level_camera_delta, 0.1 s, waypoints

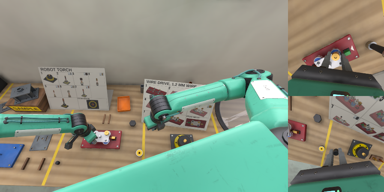R 57 632 273, -2 100 4, 91 0 41, 17. L -294 748 251, -1 100 -1, -77 0 64, 33. Base. Head -18 53. Camera 814, 0 80 60, 100 0 0

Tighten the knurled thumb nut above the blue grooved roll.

R501500500500500500483 L501500500500498500500 B500500500 E504500
